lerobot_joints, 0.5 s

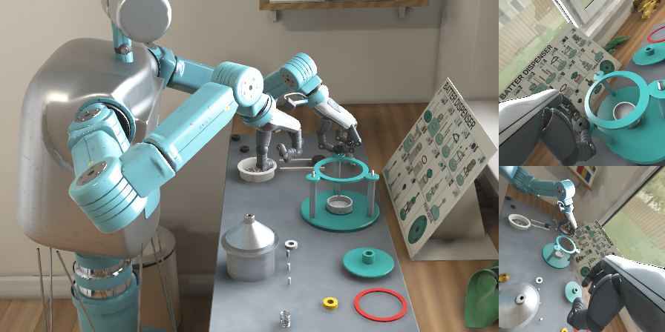R joints 121 78 -79 120 105 -76 5, 450 -291 272, 0 0 -100, 77 64 0, 13, tips 17 27 106, 17 67 108, 6 43 74. L joints 75 18 -50 99 37 -94 40, 597 63 129, 0 0 -100, -96 27 0, 10, tips 18 -29 107, 18 -63 108, 6 -45 63. Torso joints 200. Base. Camera 437 -1473 865, -3 89 -45, 100 2 -3
{"right_j1.pos": 121.5, "right_j2.pos": 78.5, "right_j3.pos": -78.7, "right_j4.pos": 119.7, "right_j5.pos": 105.3, "right_j6.pos": -76.2, "right_j7.pos": 5.3, "right_grip.pos": 14, "right_thumb_x.pos": 17.1, "right_thumb_y.pos": 26.8, "right_thumb_z.pos": 106.3, "right_index_x.pos": 17.2, "right_index_y.pos": 67.0, "right_index_z.pos": 108.1, "right_middle_x.pos": 6.4, "right_middle_y.pos": 43.5, "right_middle_z.pos": 74.2, "left_j1.pos": 74.5, "left_j2.pos": 18.2, "left_j3.pos": -50.1, "left_j4.pos": 98.8, "left_j5.pos": 37.1, "left_j6.pos": -93.7, "left_j7.pos": 39.8, "left_grip.pos": 10, "left_thumb_x.pos": 18.2, "left_thumb_y.pos": -29.1, "left_thumb_z.pos": 106.7, "left_index_x.pos": 17.7, "left_index_y.pos": -62.9, "left_index_z.pos": 107.9, "left_middle_x.pos": 6.3, "left_middle_y.pos": -45.2, "left_middle_z.pos": 63.0, "t1.pos": 199.6, "forward.pos": 0.0, "left.pos": 0.0, "turn_left.pos": 0.0}

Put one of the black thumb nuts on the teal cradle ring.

{"right_j1.pos": 121.5, "right_j2.pos": 78.4, "right_j3.pos": -78.7, "right_j4.pos": 119.7, "right_j5.pos": 105.3, "right_j6.pos": -76.3, "right_j7.pos": 5.4, "right_grip.pos": 14, "right_thumb_x.pos": 17.0, "right_thumb_y.pos": 27.2, "right_thumb_z.pos": 106.3, "right_index_x.pos": 17.1, "right_index_y.pos": 66.9, "right_index_z.pos": 108.0, "right_middle_x.pos": 6.3, "right_middle_y.pos": 43.5, "right_middle_z.pos": 74.4, "left_j1.pos": 78.2, "left_j2.pos": 19.6, "left_j3.pos": -46.5, "left_j4.pos": 80.6, "left_j5.pos": 72.0, "left_j6.pos": -82.8, "left_j7.pos": -21.9, "left_grip.pos": 0, "left_thumb_x.pos": 17.9, "left_thumb_y.pos": -31.6, "left_thumb_z.pos": 104.6, "left_index_x.pos": 18.9, "left_index_y.pos": -55.1, "left_index_z.pos": 104.3, "left_middle_x.pos": 6.3, "left_middle_y.pos": -45.4, "left_middle_z.pos": 63.1, "t1.pos": 199.6, "forward.pos": 0.0, "left.pos": 0.0, "turn_left.pos": 0.0}
